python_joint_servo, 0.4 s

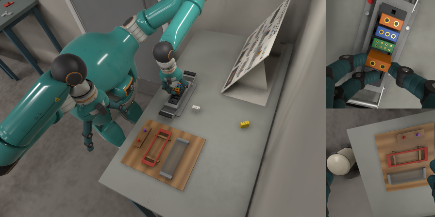R joints 132 83 -60 110 127 -115 -21, 373 -233 260, 0 0 -100, 0 100 0, 126, tips 0 -75 146, 12 74 147, -12 74 147. L joints 138 61 -93 126 -67 84 113, 365 114 76, 0 15 -99, 91 41 7, 17, tips 0 18 144, 12 -24 147, -12 -8 143. Torso joints 406. Base. Camera 785 -373 793, -45 42 -79, 80 58 -15
right.servo_j([2.300, 1.442, -1.049, 1.923, 2.215, -2.007, -0.373])
right.gripper.move(0.126)
right.move_thumb(0.000, -0.075, 0.146)
right.move_index(0.012, 0.074, 0.147)
right.move_middle(-0.012, 0.074, 0.147)
left.servo_j([2.413, 1.062, -1.622, 2.193, -1.161, 1.466, 1.973])
left.gripper.move(0.017)
left.move_thumb(0.000, 0.018, 0.144)
left.move_index(0.012, -0.024, 0.147)
left.move_middle(-0.012, -0.008, 0.143)
torso.move(0.406)
base.move(0.000, 0.000, 0.000)

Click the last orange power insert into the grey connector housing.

left.servo_j([2.405, 1.052, -1.633, 2.206, -1.196, 1.456, 1.996])
left.gripper.move(0.002)
left.move_thumb(0.000, 0.005, 0.140)
left.move_index(0.012, -0.004, 0.140)
left.move_middle(-0.012, -0.008, 0.142)
